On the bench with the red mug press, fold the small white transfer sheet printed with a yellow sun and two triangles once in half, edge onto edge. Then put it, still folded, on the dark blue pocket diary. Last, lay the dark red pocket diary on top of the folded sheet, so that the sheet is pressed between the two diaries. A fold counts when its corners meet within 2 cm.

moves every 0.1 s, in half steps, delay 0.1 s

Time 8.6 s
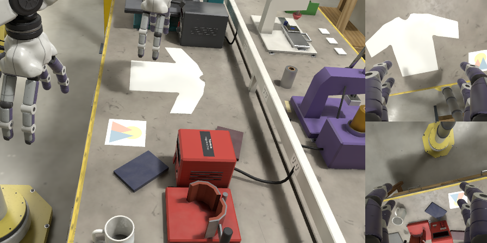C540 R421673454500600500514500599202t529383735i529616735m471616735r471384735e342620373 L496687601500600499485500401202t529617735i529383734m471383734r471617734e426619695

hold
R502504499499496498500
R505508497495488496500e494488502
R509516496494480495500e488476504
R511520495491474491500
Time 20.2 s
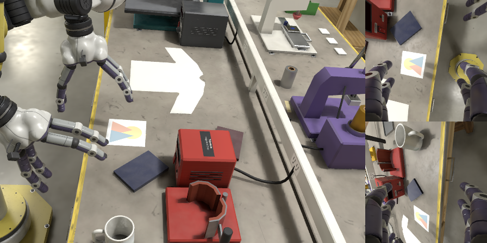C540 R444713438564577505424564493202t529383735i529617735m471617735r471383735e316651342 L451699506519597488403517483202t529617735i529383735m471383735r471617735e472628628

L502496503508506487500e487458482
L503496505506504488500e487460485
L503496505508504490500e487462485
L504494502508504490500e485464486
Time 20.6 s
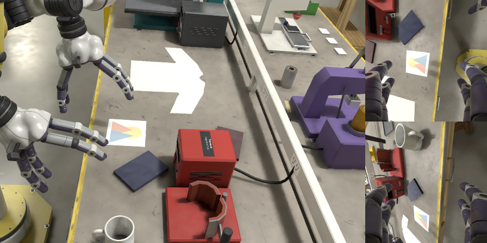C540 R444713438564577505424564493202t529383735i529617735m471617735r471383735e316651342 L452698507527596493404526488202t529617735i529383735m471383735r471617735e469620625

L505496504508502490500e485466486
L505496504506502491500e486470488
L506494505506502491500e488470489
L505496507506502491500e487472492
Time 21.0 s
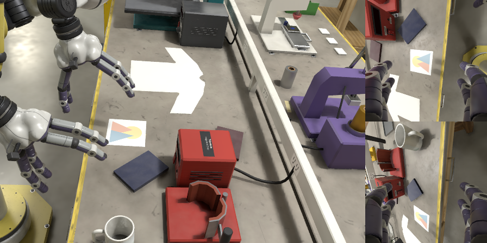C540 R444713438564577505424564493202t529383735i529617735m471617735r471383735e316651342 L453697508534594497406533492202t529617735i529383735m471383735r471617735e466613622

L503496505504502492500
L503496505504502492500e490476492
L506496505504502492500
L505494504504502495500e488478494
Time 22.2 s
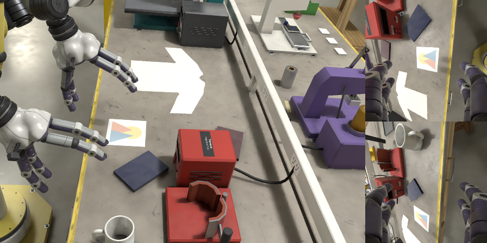C540 R444713438564577505424564493202t529383735i529617735m471617735r471383735e316651342 L456695511543590501410543497202t529617735i529383735m471383735r471617735e461603619

hold
hold
Lt500513494i500501499m500501499r500513494
Li500515505m500515505
Lr500511495
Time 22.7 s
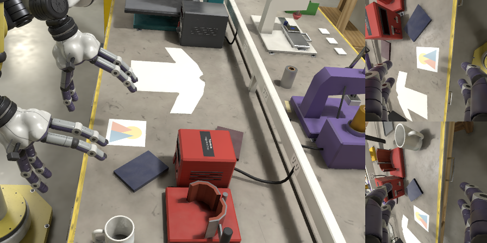C540 R444713438564577505424564493202t529383735i529617735m471617735r471383735e316651342 L456695511543590501410543497202t529627730i529387735m471387735r471626730e461603618

Li500515504m500515504
Li500515504m500515504
Li500515503m500515503
Li500515503m500515503
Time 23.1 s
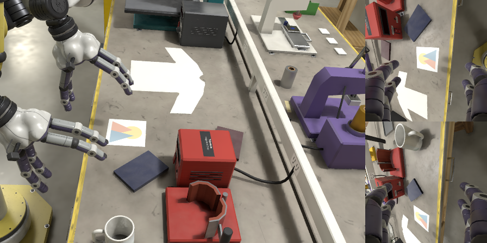C540 R444713438564577505424564493202t529383735i529617735m471617735r471383735e316651342 L456695511543590501410543497200t529630729i529405741m471405741r471630729e461603618

Li500515502m500515502
Li500515502m500515502
Li500515501m500515501
Lt500501500i500515501m500515501
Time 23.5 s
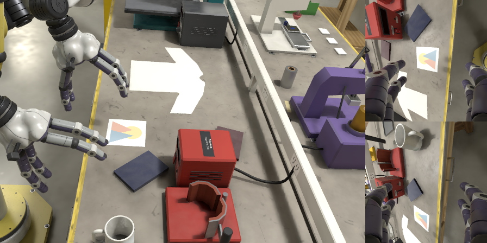C540 R444713438564577505424564493202t529383735i529617735m471617735r471383735e316651342 L456695511543590501410543497181t529630729i529424743m471424743r471630729e461603618

Li500515500m500515500
L500504500t500501500i500515500m500515500
L501518502t500502499i500515499m500515499
L504536502500500497500t500502499i500515499m500515499e504506492
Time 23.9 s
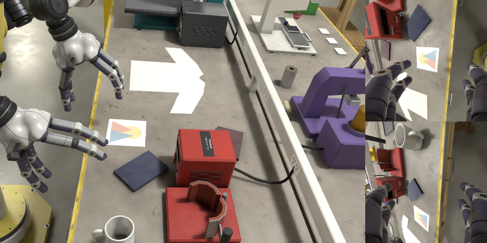C540 R444713438564577505424564493202t529383735i529617735m471617735r471383735e316651342 L456696511543590501410543497164t529631728i529442744m471442744r471630729e461603618

L506556501499500496500t500502499i500515498m500515498
L504568499499500496500t500501500i500515498m500515498
R500500500 L506576501499500496500t500501500i500515497m500515497
L507578503499500496500t500501500i500514497m500514497e516526477
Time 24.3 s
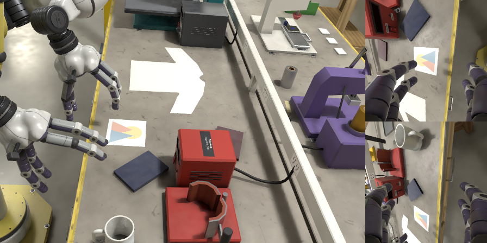C540 R444713438564577505424564493202t529383735i529617735m471617735r471383735e316651342 L457708511546589502411546496147t529633728i529461742m471461741r471630729e464606615

L505576504499502496500t500503499i500514496m500514496
L504572502499502496500t500503499i500514496m500514496
L504560502t500504498i500513496m500513496
L503540500499502498500i500511497m500511497
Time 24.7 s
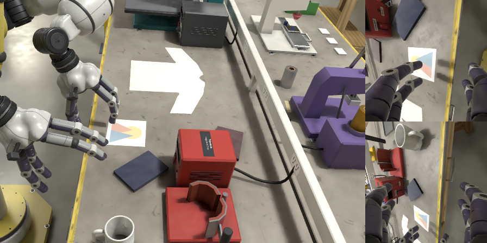C540 R444713439564577505424564493202t529383735i529617735m471617735r471383735e316651342 L459724511549587502413549496133t529637726i529479737m471479737r471630729e467612610

L500518500t500503498
L498506501t500502499
L500500500500500500500
L500500500t500501500
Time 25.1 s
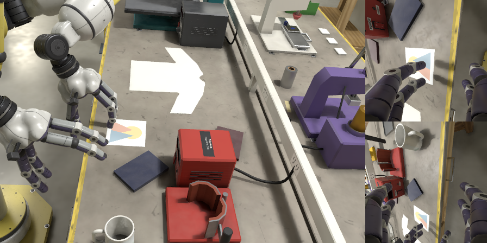C540 R444713438564577505424564493202t529383735i529617735m471617735r471383735e316651342 L459728512550587502413550497128t529640724i529487735m471487735r471630729e469615608

hold
L500504500
L506518501
L511534502e506514498
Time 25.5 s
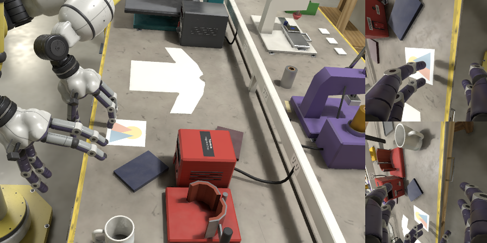C540 R444713439564577505424564493202t529383735i529617735m471617735r471383735e316651342 L459729511550587502413550497129t529641724i529487735m471487735r471630729e469616608

L514542502
L513540501
L508530501
L504518499
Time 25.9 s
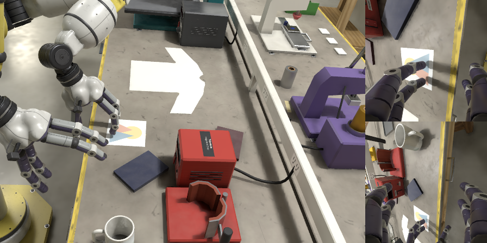C540 R444713438564577505424564493202t529383735i529617735m471617735r471383735e316651342 L462737512550587502413550497129t529641724i529487735m471487735r471630729e471620606

L500510500
L499508498
L500508500
L500506500
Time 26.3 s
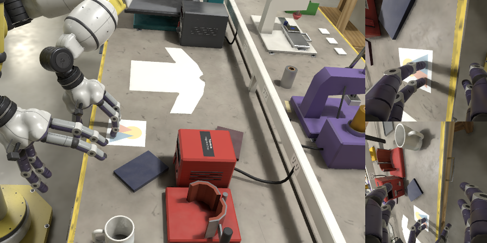C540 R444713439564577505424564493202t529383735i529617735m471617735r471383735e316651342 L462739512550587502413550497129t529641724i529487734m471487735r471630729e471621606

hold
hold
L497504500
L492504499500500500500
L487504495500500497500m500501500
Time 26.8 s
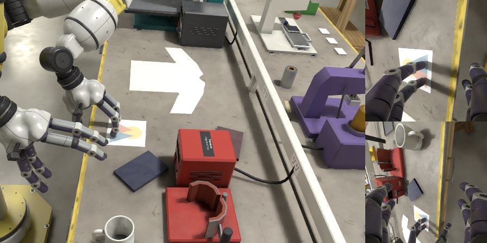C540 R444713439564577505424564493202t529383735i529617735m471617735r471383735e316651342 L462739512550586502414550497129t529641724i529487735m471487735r471630729e471622606

L484504494i500501500m500502500
L481504494500498497500m500504499
L479504495500498497500m500505499
L475504493501500494500m500507498e495488457
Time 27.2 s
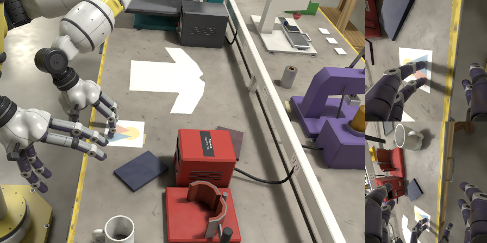C540 R444713438564577505424564493202t529383735i529617735m471617735r471383735e316651342 L459739511552585502415552496130t529641724i529486735m471486735r471630729e471621601

L474504491501500494500m500508497
L477504492m500509496
L477504492500498497500m500506496
L477506492499498496500m500505497
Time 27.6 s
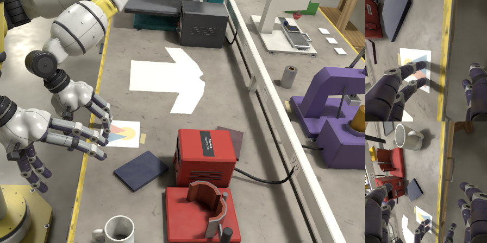C540 R444713438564577505424564493202t529383735i529617735m471617735r471383735e316651342 L454739509556583503417556496129t529641724i529487735m471489734r471630729e470619590

L475504493499498496500m500502499
L485504496500500497500m500500501
Lm500497502
Lm500496503
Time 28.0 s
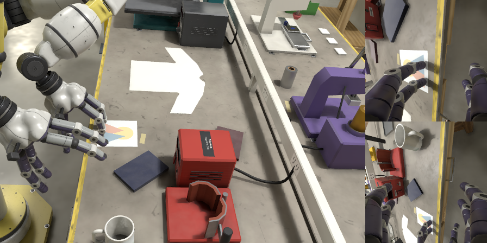C540 R444713438564577505424564493202t529383735i529617735m471617735r471383735e316651342 L451739508559581503419559495129t529641724i529487735m471489733r471630729e469618585

Lm500495503
Lm500496503
L500494500m500498501
L500488500500500500500m500502499
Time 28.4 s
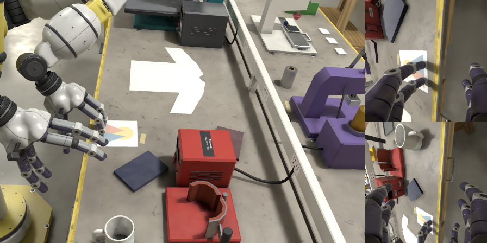C540 R444713438564577505424564493202t529383735i529617735m471617735r471383735e316651342 L450740508559581503419559495129t529641724i529487735m471484737r471630729e469618584

L503488500500498490500m500503498
L507494503502496479500
L510500500505494472500
L510504500504494471500m500501499
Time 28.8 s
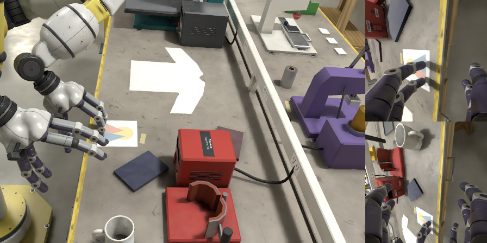C540 R444713439564577505424564493202t529383735i529617735m471617735r471383735e316651342 L451738508564577504423564495129t529641725i529487735m471486735r471630729e467617580

L508510501503496473500
L506514501502496479500e477508426
L504514499501498487500
L503512500
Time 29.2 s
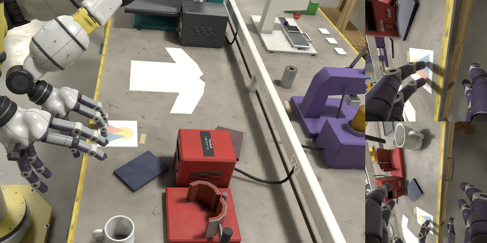C540 R444713439564577505423564493202t529383735i529617735m471617735r471383735e316651343 L454739508577564508437577493128t529641725i529487735m471487734r471630729e463618564

L500508503502500499500
L498506501
L499504498
hold
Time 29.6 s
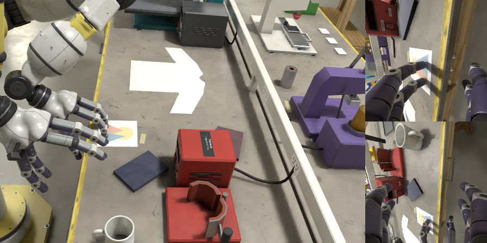C540 R444713439564577505424564493202t529383735i529617735m471617735r471383735e316651342 L454741508578562509439579494128t529641725i529487735m471487734r471630729e462619560

hold
hold
L497500500
L493500497
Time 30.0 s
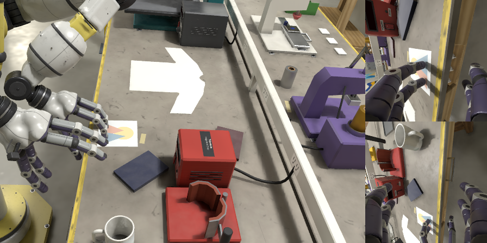C540 R444713438564577505424564493202t529383735i529617735m471617735r471383735e316651342 L454741508578562509439579494129t529641725i529487735m471487734r471630729e462619560

L489500498
L485500496
L482500495
L482500495500502500500
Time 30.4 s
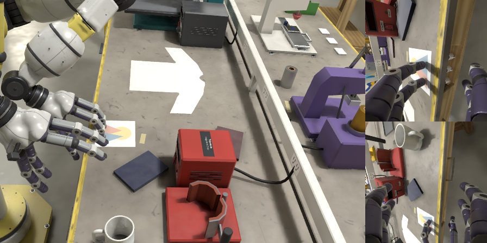C540 R444713439564577505424564493202t529383735i529617735m471617735r471383735e316651342 L452741508578562509439579494129t529641725i529487735m471487734r471630729e462620558

L482502495e487490482
L480502497e478480476
L479500495e473474472
L479498495e474474474
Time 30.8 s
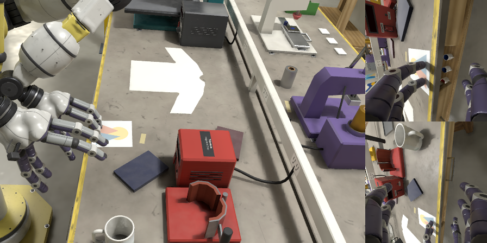C540 R444713439564577505424564493202t529383735i529617735m471617735r471383735e316651343 L447741507579561508439579494129t529641725i529486735m471487735r471630729e459618554

L486500498
hold
hold
hold
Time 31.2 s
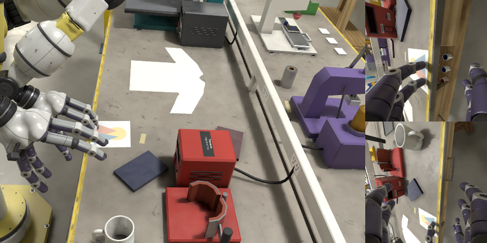C540 R444713439564577505424564493202t529383735i529617735m471617735r471383735e316651342 L445741506578561508439579494129t529641725i529487735m471487735r471630729e455615549

L502494499
L503488498500498500500
L511486502
L521490505
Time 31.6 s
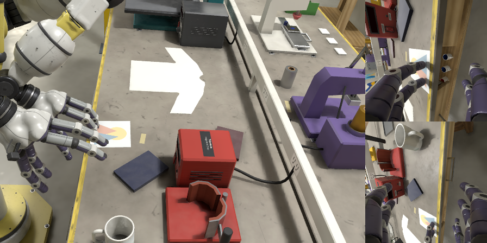C540 R444713439564577505424564493202t529383735i529617735m471617735r471383735e316651342 L446739506578562508439579494129t529641725i529487735m471487735r471630729e455614550

L529498507
L529504504
L518508502
L508512501
